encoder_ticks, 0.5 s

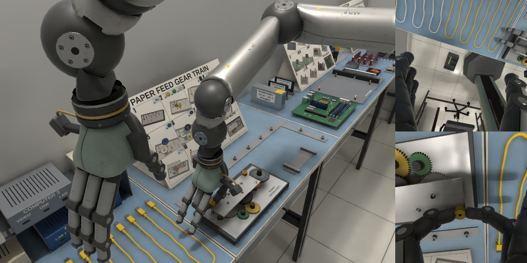R joints 95 -4 -111 84 -70 8 105, 481 81 856, 0 0 -100, 29 96 0, 11, tips 0 -17 129, 23 93 137, 0 12 131, -23 91 138. L joints -18 145 18 113 -56 43 -125, 474 341 1119, 0 0 -100, 0 -100 0, 126, tips 0 76 145, 23 -74 147, 0 -74 147, -23 -74 147. Torso joints 722. Base. Camera 233 533 1426, 44 -71 -55, -87 -49 -5
3135,2004,790,3000,1257,2136,3241,11,0,-17,129,23,93,137,0,12,131,-23,91,138,1847,3702,2258,3331,1412,2532,625,126,0,76,145,23,-74,147,0,-74,147,-23,-74,147,722,0,0,2048

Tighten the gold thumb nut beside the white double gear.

3117,2009,808,2991,1238,2119,3728,0,0,-14,128,23,93,137,0,8,129,-23,89,140,1843,3700,2259,3332,1412,2528,626,126,0,76,145,23,-74,147,0,-74,147,-23,-74,147,725,0,0,2048
